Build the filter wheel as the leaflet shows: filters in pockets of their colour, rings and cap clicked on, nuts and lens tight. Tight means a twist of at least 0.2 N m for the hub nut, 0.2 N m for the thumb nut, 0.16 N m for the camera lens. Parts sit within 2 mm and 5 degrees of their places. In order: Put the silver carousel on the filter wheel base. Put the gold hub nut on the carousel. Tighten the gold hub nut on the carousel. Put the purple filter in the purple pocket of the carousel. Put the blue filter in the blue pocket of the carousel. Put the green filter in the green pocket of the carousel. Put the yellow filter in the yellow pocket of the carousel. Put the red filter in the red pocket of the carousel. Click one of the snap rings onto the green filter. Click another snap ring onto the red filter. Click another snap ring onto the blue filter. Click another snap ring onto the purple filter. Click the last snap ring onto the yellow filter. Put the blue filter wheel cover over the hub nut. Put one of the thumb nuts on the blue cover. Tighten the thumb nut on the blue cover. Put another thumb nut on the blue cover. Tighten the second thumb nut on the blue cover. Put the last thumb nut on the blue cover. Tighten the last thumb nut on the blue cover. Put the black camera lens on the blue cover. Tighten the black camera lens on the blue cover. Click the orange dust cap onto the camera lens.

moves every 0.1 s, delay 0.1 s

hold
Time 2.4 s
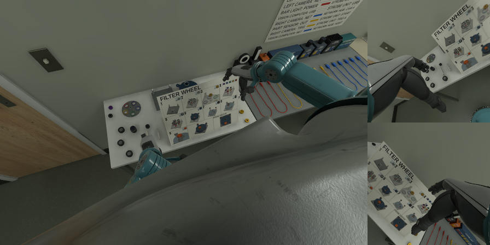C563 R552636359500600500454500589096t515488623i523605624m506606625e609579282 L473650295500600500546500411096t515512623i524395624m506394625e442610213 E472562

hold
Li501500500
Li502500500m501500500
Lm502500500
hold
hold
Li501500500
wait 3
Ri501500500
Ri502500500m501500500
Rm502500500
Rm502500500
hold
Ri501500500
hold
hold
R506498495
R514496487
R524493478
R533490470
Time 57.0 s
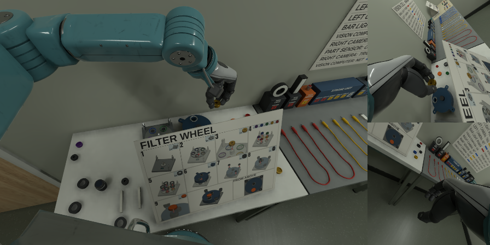C552 R618633230500600500519500598044t515517624i524576626m507577625e565581157 L520583331500600500421500438017t513470624i523439625m506438625e430537316 E510552

L456530532500496500500
L457535528500493501500
L459539523500490501500
L460543517500487500500
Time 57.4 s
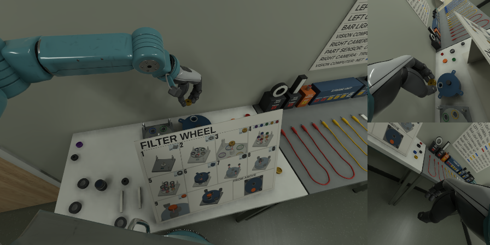C552 R618633230500600500519500598044t515517624i524576626m507577625e565581157 L502596345500600500426500433017t513470624i523439625m506438625e414543312 E510552

L462546510501484500500
L463547504501481500500
L465548498500479500500e484522486
L467547495500478501500
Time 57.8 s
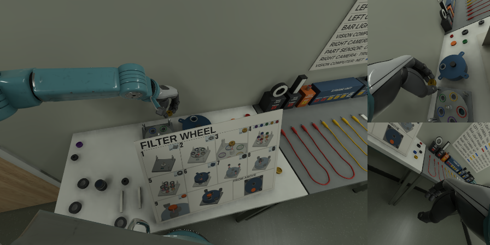C552 R618633230500600500519500598044t515517624i524576626m507577625e565581157 L486616349500600500445500417017t514470624i523439625m506438625e404553306 E510552

L473542494501480501500
L479536494501484500500
L488526496500491500500
L494516498500496500500
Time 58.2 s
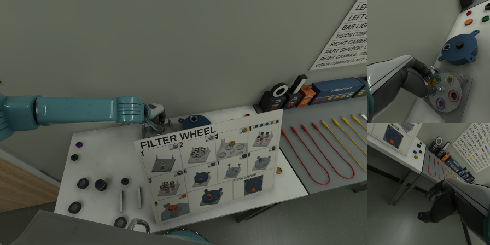C552 R618633230500600500519500598044t515517624i524576626m507577625e565581157 L475633346500600500469500405017t514470624i523439625m506438625e400563301 E510552

L498508500500498500500
hold
hold
Lt502486496m500508496
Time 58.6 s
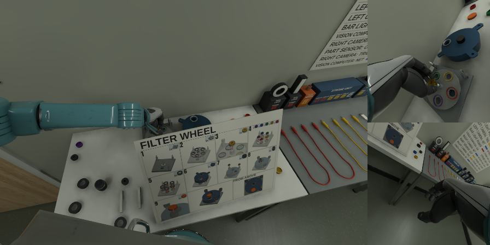C552 R618633230500600500519500598044t515517624i524576626m507577625e565581157 L474636346500600500471500404017t514470624i523439625m506438625e400565300 E510552

Le500496502
Le502489506
Le504484509
L501499500e505481511
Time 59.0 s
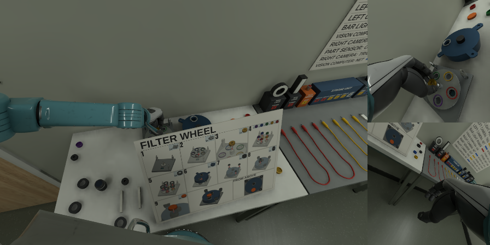C552 R618633230500600500519500598044t515517624i524576626m507577625e565581157 L474636346500600500471500404017t514471624i523439625m506438625e401563301 E510552

Le506480511
Le507480510
Le508482509
hold
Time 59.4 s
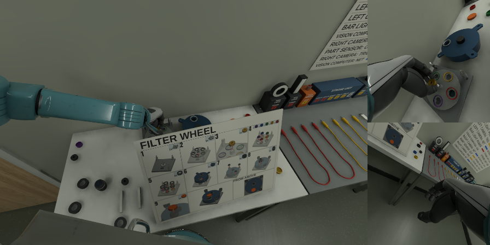C552 R618633230500600500519500598044t515517624i524576626m507577625e565581157 L474636346500600500471500404017t514471624i523439625m506439625e403555305 E510552

hold
L499500500
hold
L500500500
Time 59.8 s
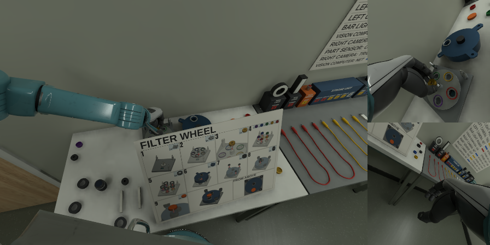C552 R618633230500600500519500598044t515517624i524576626m507577625e565581157 L474636346500600500471500404017t514471624i523439625m506438625e404552306 E510552

L500500500500498500500
L500500500500492500500
L500500500500484500500
L501500500500476500500e515508506
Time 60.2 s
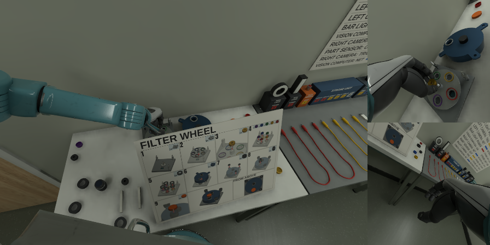C552 R618633230500600500519500598044t515517624i524576626m507577625e565581157 L474636346500600500479500402017t514471624i523439625m506438625e405553307 E510552

L500500500500470500500
L500500500501467501500
L500500500500466501500e526511507
L501500500500466500500
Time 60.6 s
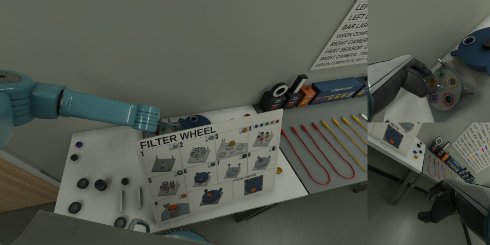C552 R618633230500600500519500598044t515517624i524576626m507577625e565581157 L474636346500600500523500403017t515471624i523439625m506439625e412558309 E510552

L501500500500466500500m501506498
L500501499500466501500
L500500500500466501500e527510504
L500499500500467501500
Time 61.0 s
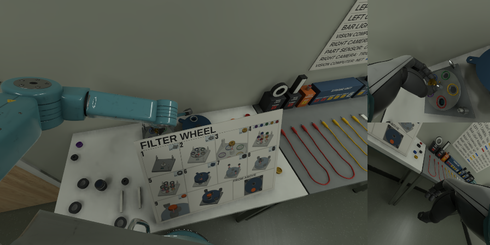C552 R618633230500600500519500598044t515517624i524576626m507577625e565581157 L474636346500600500568500427017t514471624i523439625m507438625e423563311 E510552

L500499500500468501500
L500500500501470500500
L501500500501475500500
L500500500500483500500
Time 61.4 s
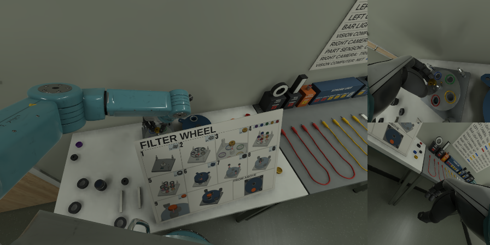C552 R618633230500600500519500598044t515517624i524576626m507577625e565581156 L474636346500600500594500465017t514471624i523439625m507438625e433567311 E510552

L500500500500489500500
hold
hold
hold
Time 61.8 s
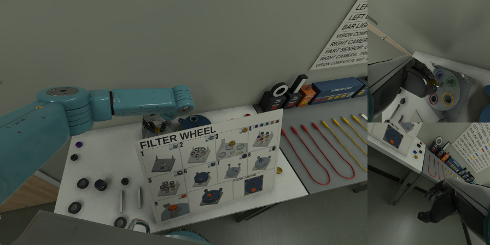C552 R618633230500600500519500598044t515517624i524576626m507577625e565581156 L474636346500600500598500478017t514471624i523439625m507438625e436569310 E510552

L501501500
L502503500e504498501
L501504500
L501504500
L500505500
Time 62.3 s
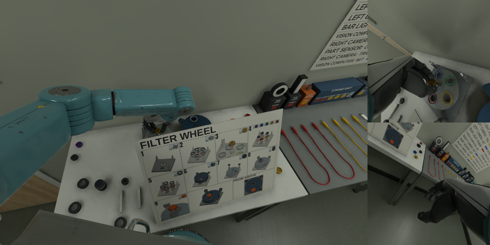C552 R618633230500600500519500598044t515517624i524576626m507577625e565581157 L474637346500600500598500478017t514471624i523439625m507438625e437568311 E510552

L500505500
L500504500
L500504500
L500504500
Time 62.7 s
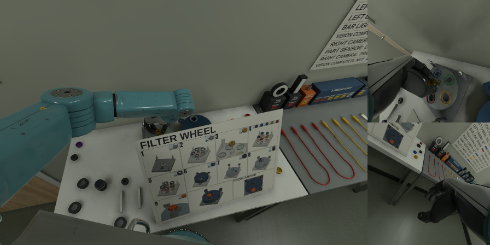C552 R618633230500600500519500598044t515517624i524576626m507577625e565581157 L474639346500600500598500478017t514470624i523439625m507438625e438569310 E510552

L500504500
L501502500
hold
Lm499508497
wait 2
L501500500500510500500
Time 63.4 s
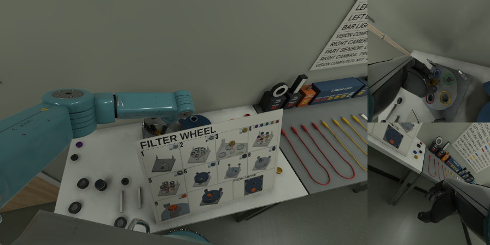C552 R618633230500600500519500598044t515517624i524576626m507577625e565581157 L474640346500600500598500478017t514470624i523439625m506438625e438570310 E510552

L501500500499523500500
L501499500499537500500
L501500500500548500500e467484502
L501500500500553500500
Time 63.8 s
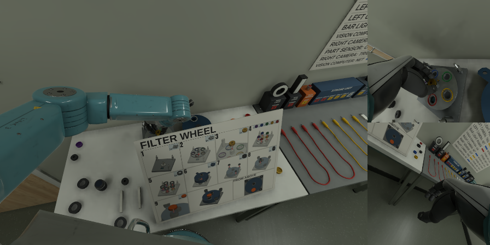C552 R618633230500600500519500598044t515517624i524576626m507577625e565581157 L474640346499600499586500449017t514470624i523439625m506438625e432568310 E510552

L501500500500554499500
L500500500499554499500e460479495
L500500500499555499500
L501500500499555500500e465478491
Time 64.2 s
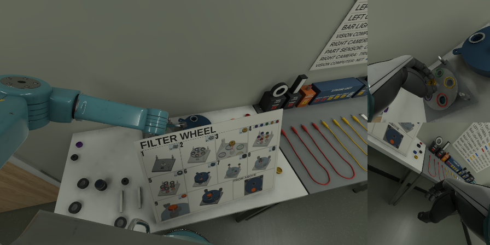C552 R618633230500600500519500598044t515517624i524576626m507577625e565581157 L475640346499600500524500403017t514470624i523439625m506438625e416560310 E510552

L501500500500554499500
L501500500500554499500e485473498
L501501499499554499500
L501500500499538499500
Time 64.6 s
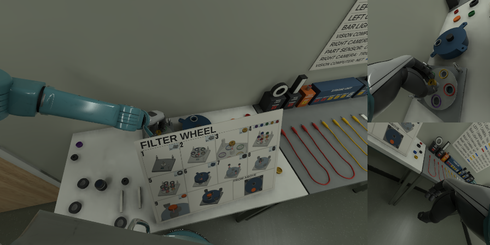C552 R618633230500600500519500598044t515517624i524576626m507577625e565581157 L475640346499600500446500416017t515471624i523439625m506439625e405550307 E510552

L500499501500516499500
hold
hold
L500501500500498500500t500490497i500504499m500504498
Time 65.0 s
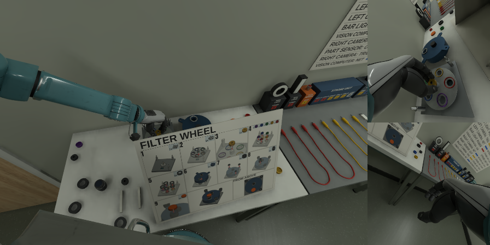C552 R618633230500600500519500598044t515517624i524576626m507577625e565581157 L474640346500600500421500439017t515471624i523439625m506439625e407543309 E510552

L500503500500496500500t500498500i500501500m500501500
L500503500499488500500t500501500i500499500m500499500
L500503500499480500500t500501500i499498500m500498500
L499502500500470500500t500501500i500498500m500498500e493524492
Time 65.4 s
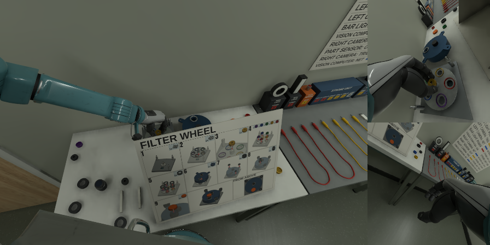C552 R618633230500600500519500598044t515517624i524576626m507577625e565581157 L474641346500600500426500433019t515473625i524439625m506438625e406546308 E510552

L499501500501461500500t501502500i500497500m500498500
L500500500501458500500t500503500i500496500m500497500
L501500499500457500500i500497500e518519505
L501500500500457500500t500501500i500497500m500497500
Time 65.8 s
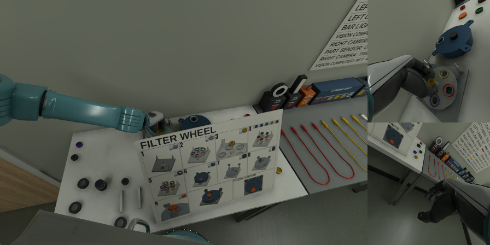C552 R618633230500600500519500598044t515517624i524576626m507577625e565581157 L474642346500600500469500405024t515475624i523435625m506435625e405556306 E510552

L501500500501460501500m500498500
L501500499501475501500t500499500m500498500
Li500499500
L500500500
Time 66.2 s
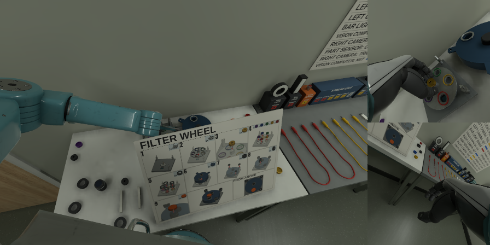C552 R618633230500600500519500598044t515517624i524576626m507577625e565581156 L474641346500600500522500402028t515476624i523432625m506432625e414562308 E510552

hold
Lt500497500i500503500m500503500
L500500500500504500500t500494500i500505500m500505500
L499500500500509500500m500505500e495493500
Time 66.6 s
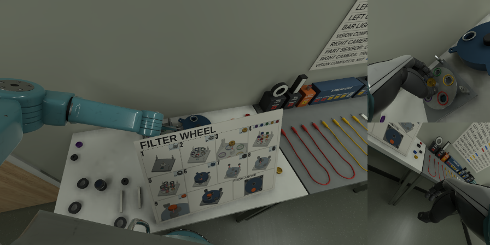C552 R618633230500600500519500598044t515517624i524576626m507577625e565581156 L474641346500600500522500402026t515474624i523433625m506433625e414562308 E510552

L499500501500516500500t500495500i500505500m500505500
L499500501499522500500t500501500i500503500m500505500
L499501500499523500500t500498500i500501500m500501500
L500500500500521500500t500493498i500502499m500501499
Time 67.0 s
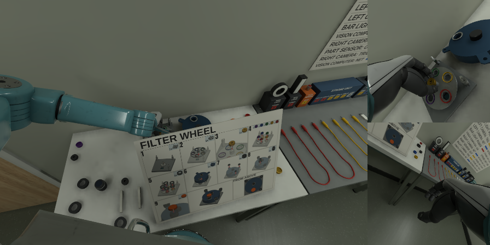C552 R618633230500600500519500598044t515517624i524576626m507577625e565581157 L474641346500600500496500400020t515472625i524437626m506438626e410559308 E510552

L500500499500520500500t500487496i499504498m500502498
L500500500500520500500t500486496i499505498m500504498e491490498
L500500501500520499500i499506498m500505498
L500499501500522499500
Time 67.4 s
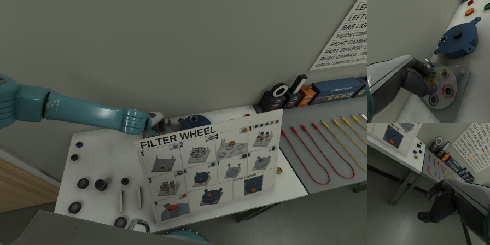C552 R618633230500600500519500598044t515517624i524576626m507577625e565581157 L474642346499600500466500406018t515470624i524437625m506437625e405556306 E510552

L500500501499533500500e497480503
L501501500499545500500
L500499501500534500500
L500499501500514499500
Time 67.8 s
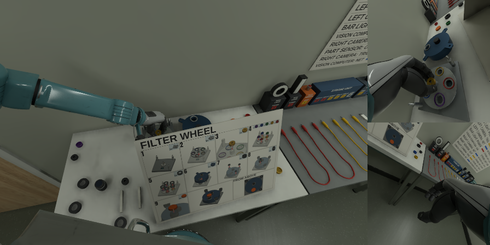C552 R618633230500600500519500598044t515517624i524576626m507577625e565581157 L474642346499600500424500435017t515470624i524437625m506438625e405548308 E510552

hold
L500499501500500500500
Lt501490498i499505499
L500499500500499500500t500496499i500502499m500502499
L500499500500497500500t500501500i500499500m500499500
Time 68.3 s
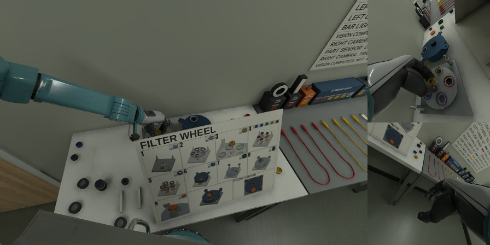C552 R618633230500600500519500598044t515517624i524576626m507577625e565581157 L474642346500600500421500439018t516470625i524437625m506438625e407544309 E510552

L501500500500490500500
L501500500500481500500t500501500i500498500m500498500e491517493
L500500499500467500500t500501500i500497500m500497500
L500500500500453500500t500503500i500496500m500496500e502529495
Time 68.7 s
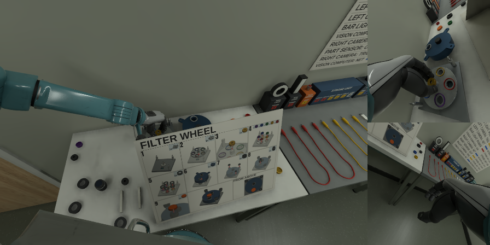C552 R618633230500600500519500598044t515517624i524576626m507577625e565581157 L474641346500600500435500424022t515472625i524435625m506436625e404548307 E510552

L500500500500445500500i500498500
L501500500501443500500e529525507
L501501499501443501500m500499500
L501500499501443501500i500499500m500499500e542522508
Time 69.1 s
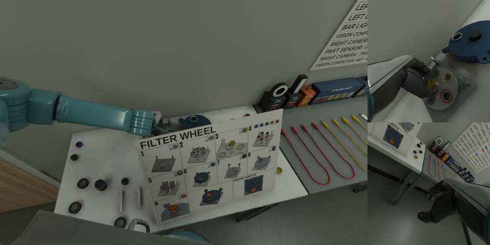C552 R618633230500600500519500598044t515517624i524576626m507577625e565581157 L474641346501600500509500400027t515475625i524433625m506433625e409560307 E510552

L500501499500443501500
L501501500500444501500e545519504
L501501499500444501500
L501500499500443501500
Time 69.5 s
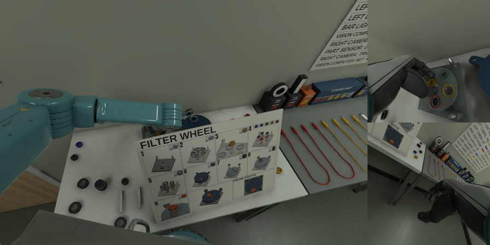C552 R618633230500600500519500598044t515517624i524576626m507577625e565581157 L474641346500600500580500440028t515475625i524432625m506432625e427569309 E510552

L501500499500443500500e542510497
L501501499500445500500
L501500499500463501500
L500501498499485501500
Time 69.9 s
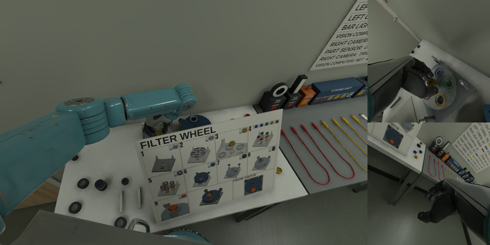C552 R618633230500600500519500598044t515517624i524576626m507577625e565581157 L474641346500600500599500516028t515475625i524432625m506432625e444574308 E510552

L499500500500498500500
hold
hold
L500500500500504500500t500497500i500501500m500501500
